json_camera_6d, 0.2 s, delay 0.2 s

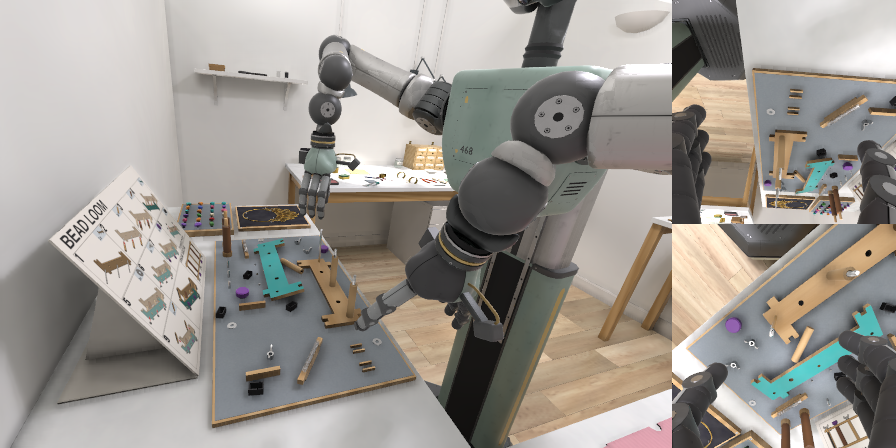R -45 -51 828, -8 92 37, -24 34 -91, 98, tips 0 -60 145, 23 55 147, 0 55 147, -23 55 147. L 110 133 472, -21 69 69, -94 4 -33, 126, tips 0 76 145, 23 -74 147, 0 -74 147, -23 -74 147. Camera 456, 9 -93 -37
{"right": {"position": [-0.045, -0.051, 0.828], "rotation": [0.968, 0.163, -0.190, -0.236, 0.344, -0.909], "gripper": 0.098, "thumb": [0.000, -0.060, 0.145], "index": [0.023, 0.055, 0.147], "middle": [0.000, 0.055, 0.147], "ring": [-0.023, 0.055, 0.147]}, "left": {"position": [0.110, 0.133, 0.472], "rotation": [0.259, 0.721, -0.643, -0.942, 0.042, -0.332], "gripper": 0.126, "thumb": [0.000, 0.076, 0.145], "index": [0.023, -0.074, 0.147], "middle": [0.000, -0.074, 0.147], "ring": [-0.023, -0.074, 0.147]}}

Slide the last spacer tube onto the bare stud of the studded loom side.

{"right": {"position": [-0.057, -0.043, 0.817], "rotation": [0.935, 0.206, -0.289, -0.344, 0.318, -0.884], "gripper": 0.069, "thumb": [0.000, -0.048, 0.144], "index": [0.023, 0.037, 0.147], "middle": [0.000, 0.036, 0.147], "ring": [-0.023, 0.036, 0.147]}, "left": {"position": [0.110, 0.133, 0.472], "rotation": [0.258, 0.721, -0.643, -0.942, 0.041, -0.332], "gripper": 0.126, "thumb": [0.000, 0.076, 0.145], "index": [0.023, -0.074, 0.147], "middle": [0.000, -0.074, 0.147], "ring": [-0.023, -0.074, 0.147]}}
